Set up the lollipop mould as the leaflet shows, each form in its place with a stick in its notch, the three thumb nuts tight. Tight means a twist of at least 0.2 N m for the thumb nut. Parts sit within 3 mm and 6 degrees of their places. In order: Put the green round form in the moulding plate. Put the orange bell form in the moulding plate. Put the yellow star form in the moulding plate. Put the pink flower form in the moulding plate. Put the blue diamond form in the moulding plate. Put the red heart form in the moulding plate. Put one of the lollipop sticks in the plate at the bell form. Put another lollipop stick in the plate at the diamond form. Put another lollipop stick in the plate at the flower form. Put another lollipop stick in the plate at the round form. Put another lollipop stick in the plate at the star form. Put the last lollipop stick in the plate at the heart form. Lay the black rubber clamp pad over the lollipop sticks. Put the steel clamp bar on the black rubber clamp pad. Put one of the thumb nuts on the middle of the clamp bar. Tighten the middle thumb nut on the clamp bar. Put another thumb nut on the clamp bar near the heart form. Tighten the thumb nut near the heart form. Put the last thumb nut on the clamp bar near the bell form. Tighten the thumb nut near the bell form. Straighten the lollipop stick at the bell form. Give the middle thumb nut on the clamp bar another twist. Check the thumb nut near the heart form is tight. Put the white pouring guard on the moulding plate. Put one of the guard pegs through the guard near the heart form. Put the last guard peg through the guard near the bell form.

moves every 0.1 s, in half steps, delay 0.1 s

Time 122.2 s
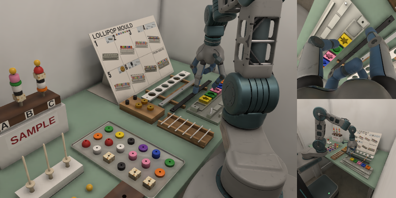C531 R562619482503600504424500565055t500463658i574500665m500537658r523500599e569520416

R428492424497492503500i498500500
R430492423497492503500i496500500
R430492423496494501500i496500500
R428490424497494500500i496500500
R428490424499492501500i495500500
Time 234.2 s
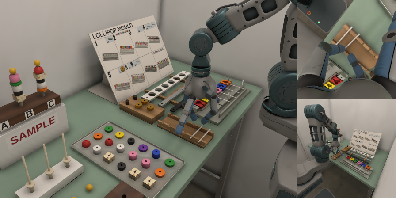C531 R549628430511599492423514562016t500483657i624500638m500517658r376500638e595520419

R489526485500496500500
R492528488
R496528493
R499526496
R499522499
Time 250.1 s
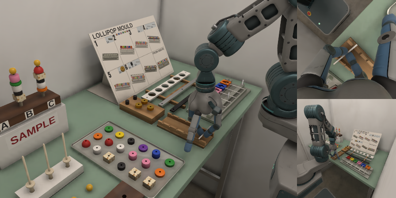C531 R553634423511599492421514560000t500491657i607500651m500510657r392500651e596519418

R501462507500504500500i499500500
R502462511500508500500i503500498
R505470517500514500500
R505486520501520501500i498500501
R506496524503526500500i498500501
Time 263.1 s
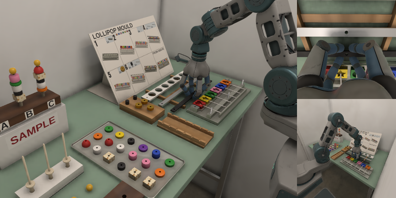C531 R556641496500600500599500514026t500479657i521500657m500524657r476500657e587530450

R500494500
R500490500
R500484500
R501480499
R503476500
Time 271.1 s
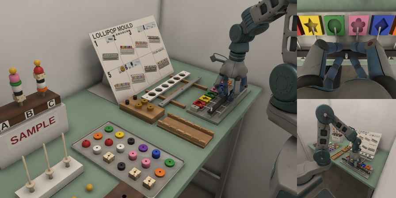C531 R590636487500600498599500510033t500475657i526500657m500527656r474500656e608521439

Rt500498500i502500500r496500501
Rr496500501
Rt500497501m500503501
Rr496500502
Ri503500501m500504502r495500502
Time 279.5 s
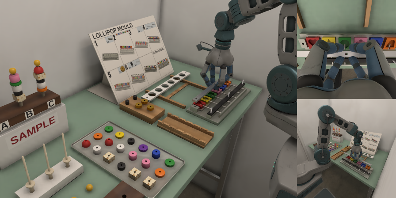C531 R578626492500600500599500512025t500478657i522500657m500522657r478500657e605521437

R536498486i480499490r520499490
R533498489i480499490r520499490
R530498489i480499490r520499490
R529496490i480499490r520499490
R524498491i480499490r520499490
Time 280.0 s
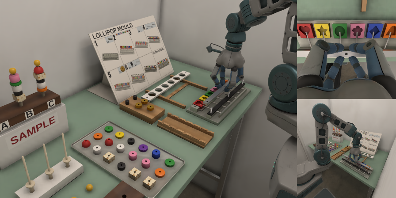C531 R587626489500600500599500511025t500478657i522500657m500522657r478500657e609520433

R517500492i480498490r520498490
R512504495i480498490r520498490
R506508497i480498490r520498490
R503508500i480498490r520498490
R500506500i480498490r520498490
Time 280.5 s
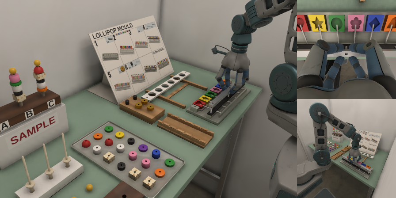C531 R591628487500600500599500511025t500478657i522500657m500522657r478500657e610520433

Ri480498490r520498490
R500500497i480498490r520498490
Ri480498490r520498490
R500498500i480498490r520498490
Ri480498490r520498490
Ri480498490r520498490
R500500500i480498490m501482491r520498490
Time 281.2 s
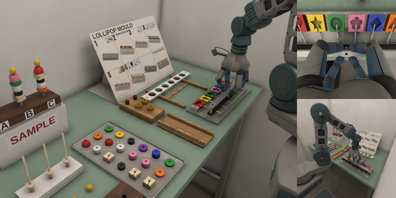C531 R591629487501600500599499511025t500478657i522500657m500522657r478500657e610520434

R499502501i480498490m501482491r520498490
R500502500i480498490m501482491r520498490
R500502500i480498490m501482491r520498490
Ri480498490m501482491r520498490
R500500500i480498490m501482491r520498490
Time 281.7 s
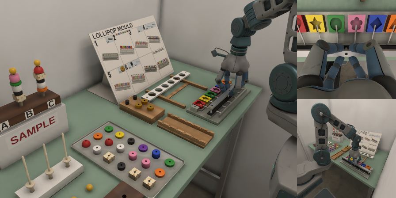C531 R591630487501600500599499511025t500478657i522500657m500522657r478500657e610520434

R500500500i480498490m501482491r520498490
R500502500i480498490m501482491r520498490
R500502500i480498490m501482491r520498490
R500504500i480498490m501482491r520498490
R500504500i480498490m501482491r520498490
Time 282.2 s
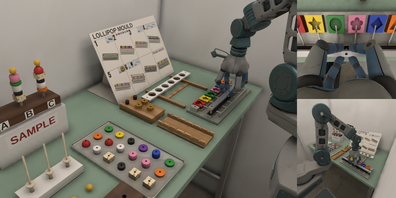C531 R591631487501600500599499511025t500478657i522500657m500522657r478500657e609520435

Ri480498490m501482491r520498490
Ri480497490m501482491r520497490
Ri480497490m501482491r520497490
Ri480497490m501482491r520497490
Ri480497490m501482491r520497490
R500502500i480497490m501482491r520497490
R500506500i480497490m501482491r520497490
R499508499i480497490m501482491r520497490
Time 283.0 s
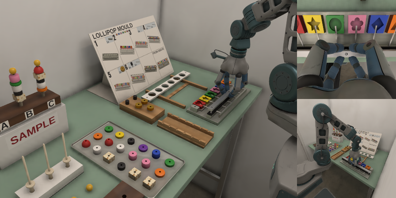C531 R591632487501600500599499511025t500478657i522500657m500522657r478500657e609520436

R500506497i480497490m501482491r520497490
R501506499i480497490m501482491r520497490
R501508499i480497490m501482491r520497490
R501508499i480497490m501482491r520497489
R500504500i480497490m501482491r520497489
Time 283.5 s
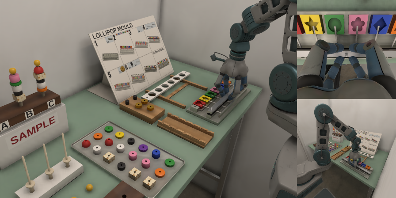C531 R591635487501600499599499511025t500478657i522500657m500522657r478500657e608521438

R500502500i480497490m501482491r520497490
Ri480497490m501482491r520497490
Ri480497490m501482491r520497490
Ri480497490m501482491r520497490
R500500500t500512495i482497491m501484492r518497491
Rt500505498i492499497m500492497r508499497
Rt500499500i501500500m500501500r499500500
Rt500497500i503500500m500503500r497500500
Rt500496500i504500500m500504500r496500500
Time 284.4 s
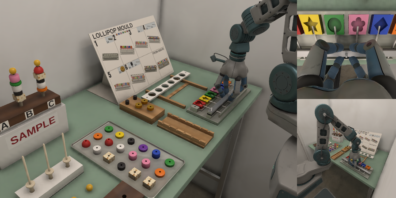C531 R591635487500600500599500511029t500476657i524500657m500524657r476500657e608521438

Rt500491500i509500500m500509500r491500500
Rt500491500i509500500m500510500r490500500
Ri509500500m500507500r492500500
Rt500495501i507500501m500505501r493500501
Rt500497501i503500501m500501501r495500501
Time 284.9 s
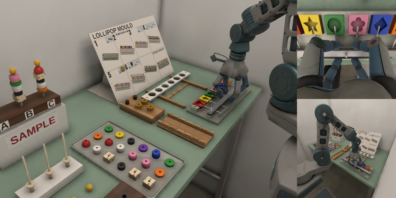C531 R591635487501600500599500511047t500467657i534500657m500533657r467500657e608521438

R500500500r496500501
hold
Rr499500500
Rt500500501i499500500r501500500
Rt500501500
Rr502500500
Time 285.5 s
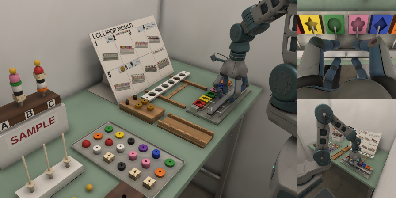C531 R591635487501600500599500511049t500466658i535500658m500533658r465500657e608521438

Rt500501500i498500500r502500500
Rt500501500
Ri499500500
Rt500501500
hold
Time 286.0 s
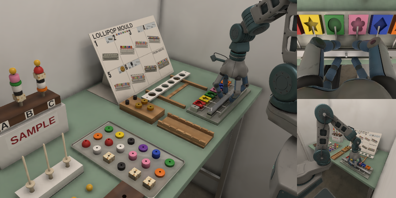C531 R591635487501600500599500511047t500467658i533500657m500533658r467500657e608521438

Rt500501500m500499500
hold
hold
hold
hold
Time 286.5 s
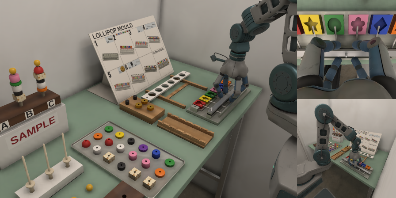C531 R591635487501600500599499511046t500468658i533500657m500532658r467500657e608521438

R500496500
R500488500
R500480500
R501476499
R500478500m500501500
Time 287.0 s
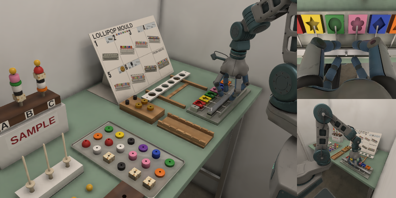C531 R591632487501600500599500511045t500468658i533500657m500532658r467500657e609520435

R500486500
R499492501
hold
R500500500
hold
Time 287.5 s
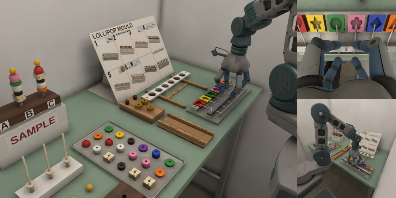C531 R591629487501600500599499511046t500468658i533500657m500533658r467500657e610520434

Rt500505500i495500500m500495500r505500500
R497498500500496500500
R494494500500492500500t500505500i495500500m500495500r505500500
R490490498500484500500t500502499i497500499m500496499r503500499
R486488497500478500500t500506498i491500497m500491497r509500497
R482490495500470500500t500501500i499500500m500499500r501500500
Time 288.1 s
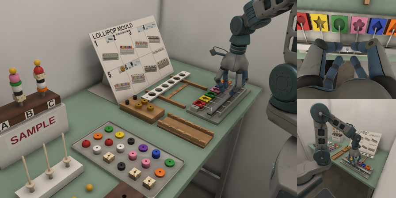C531 R589628487501600500598499522032t500475657i526500657m500526657r474500657e610520433

R475492493500466500500t500499501
R465494491500464500500
R461496490500462500500
R461500490500462500500
R461500490499462501500
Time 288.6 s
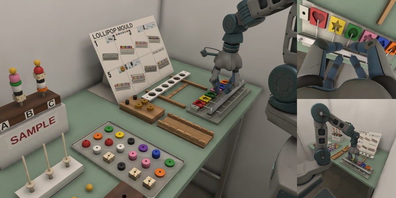C531 R581626485501600500587499550034t500474658i526500657m500526657r474500657e608520432

R461500490499462501500
R461500490500462500500
R459500488500462500500e490504507
R459500488500462500500
R461500490500462500500
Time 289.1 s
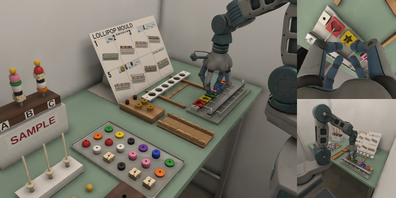C531 R570626482501600500563499577034t500474658i526500657m500526657r474500657e605520433

R461500490500462500500
R461502490499462501500
R461502490499464501500
R461500490500464500500
R461498490501462501500
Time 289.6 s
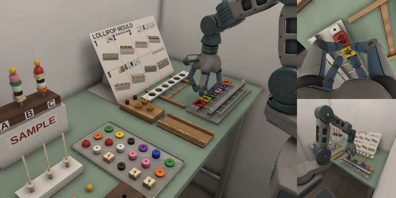C531 R559627479501600500530500595034t500474658i526500657m500526657r474500657e599521435

R461500490501462501500
R461500490500462500500
R461500487500462500500
R459500488499462501500
R461500490499462501500
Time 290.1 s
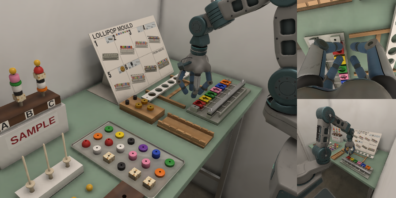C531 R549626476501600500498500600034t500474658i526500657m500526657r474500657e595522435

R461500490500462500500
R461500490500464500500
R462500491500464500500
R462500491500462500500
R462500488501462501500
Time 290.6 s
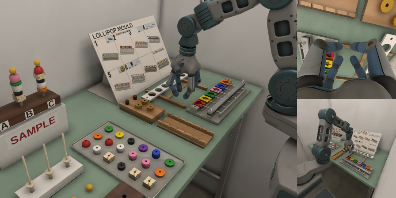C531 R538626473501600500460500592034t500474658i526500657m500526657r474500657e587525436

R461500487501462501500
R461500490500462500500
R461498490499462501500
R459498488499462501500
R461498490500462500500
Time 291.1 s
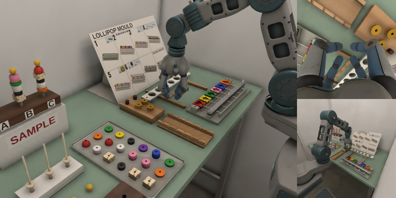C531 R527626470500600500430500572034t500474658i526500657m500526657r474500657e581527436

R461500490500462500500
R461502490500464500500
R461500490501464501500
R461500490501462501500
R461500490500462500500
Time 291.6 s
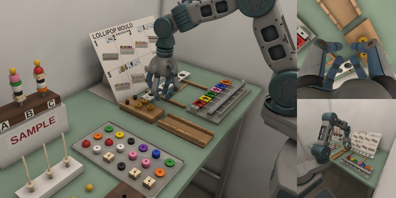C531 R517626467500600500410500543034t500474658i526500657m500526657r474500657e574531436

R459500491500462500500
R459500488500462500500
R461500490500462500500
R462500491499464501500
R465502491500466503500
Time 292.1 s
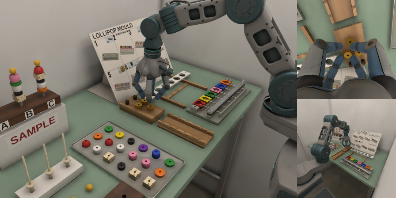C531 R507626464501600500401501512034t500474658i526500657m500526657r474500657e568535436

R469502493501470501500
R473504492500474500500
R476506495500478500500
R480508496500482500500
R485506495500486500500
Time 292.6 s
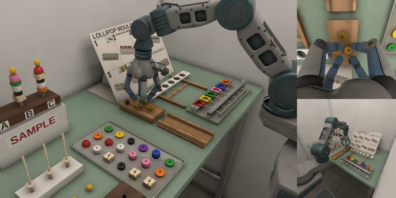C531 R499627463500600500401500487034t500474658i526500657m500526657r474500657e563539436

R489504497500490500500
R493502498501492501500
R497502500
hold
R500500500
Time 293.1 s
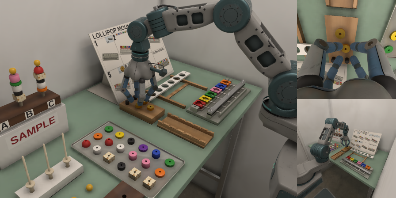C531 R497628462500600500402500479034t500474658i526500657m500526657r474500657e560541435

hold
R500500500
R500508500500502500500
R500514503
R500518503500502500500
R500520503500504500500
R501518501
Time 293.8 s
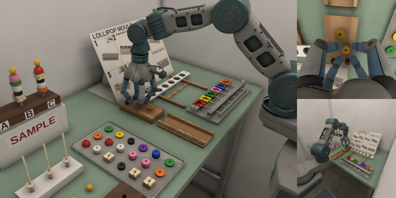C531 R497631462500600500402500480034t500474658i526500657m500526657r474500657e560541436

R501516501
R501512501
R501512501
R500510500
R500506500
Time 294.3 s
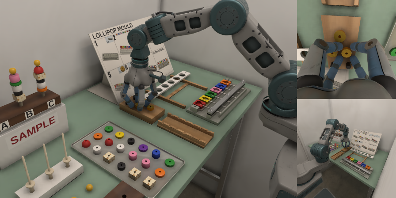C531 R497635463500600500402500482034t500474658i526500657m500526657r474500657e559543436

hold
R499504501
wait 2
Rt500505500i496500500m500495500r504500500
hold
Rt500505500i495500500r504500500
R499504499t500505500i495500500m500495500r504500500
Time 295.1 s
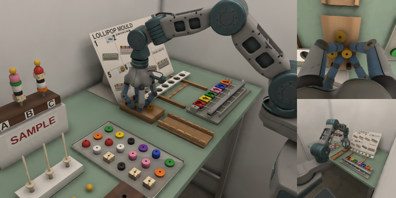C531 R497636463500600500402500482027t500478658i523500657m500523657r477500657e559543437

Rt500505500i495500500m500495500r504500500
Rt500500499i501500500m500500499r505500500
Rt500504498i494500497m500494497r505500498
R500502500t500508496i489500494m500488494r510500495
R500496500t500511495i483500492m500483492r514500492
R500486500
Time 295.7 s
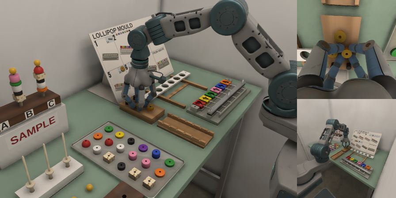C531 R497635463500600500402500482022t500480657i521500657m500521657r480500657e559543436

R500476500i485500493
R503472500m500485493
R507470502500498500500
R520472507500494500500
R534476510500490500500
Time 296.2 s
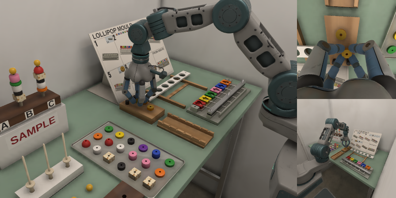C531 R498630463500600500402500481021t500481657i521500657m500521657r480500657e561541436

R546480512499486499500
R555482515499482499500
R560486516500476500500
R564492517500472500500
R566496516499468499500
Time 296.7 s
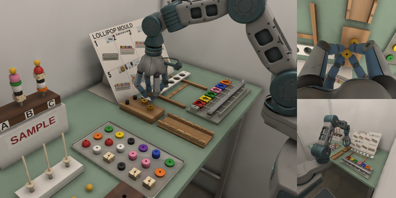C531 R512624467500600500407500464021t500481657i521500657m500521657r480500657e574532438

R569498516499464499500
R573500518500464500500
R577500519500464500500e562484511
R575498521499464499500
R573498520499464499500
